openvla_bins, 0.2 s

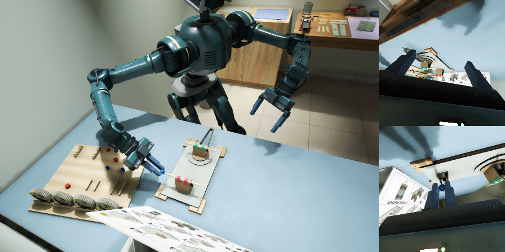R -108 160 763, 71 66 24, 40 -66 63, 14. L 290 -22 835, -43 80 41, 46 59 -67, 110. Base. Camera 712, -9 -72 -69

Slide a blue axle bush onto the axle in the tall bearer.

131 130 130 128 129 129 19 128 128 128 128 128 128 255 128 128 128
